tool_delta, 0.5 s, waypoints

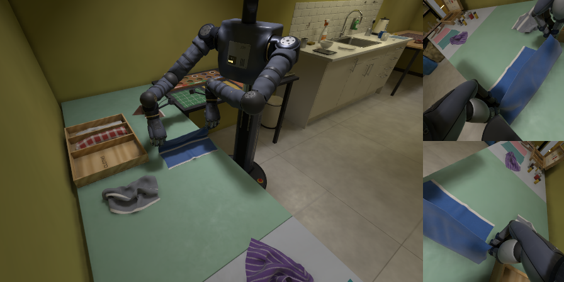R -238 639 806, -14 97 21, 48 25 -84, 0, tips 13 45 123, 20 52 126, 4 48 125, -12 47 122, -28 49 110. L -13 629 940, -14 97 21, -17 -23 96, 0, tips 14 -43 124, 22 -51 126, 4 -48 126, -13 -47 121, -28 -49 109. Base. Camera 732, 1 61 79, 100 -2 0

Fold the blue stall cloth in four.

R500530510515499500501t504518492i499485494m501495497r500501500l501500500 L488469511486506500501t504473488i498518492m501508496r500499500l500500500 B500500500
